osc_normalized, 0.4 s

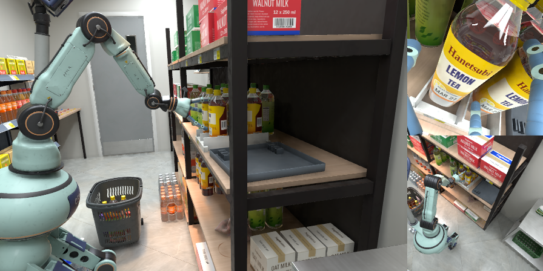R 608 166 1017, 95 3 -32, 3 -100 0, 142, tips 0 -83 142, 68 39 148, -65 39 149. Base. Camera 292 -1009 1204, 24 94 -24, 97 -26 -4

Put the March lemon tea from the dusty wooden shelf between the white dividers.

[-0.455, -0.031, 0.070, -0.004, 0.198, -0.044, -1.00, 0.000, 0.054, 0.036, -0.035, -0.013, 0.017, -0.006, 0.003, -0.003, 0.000, 0.000, 0.000]
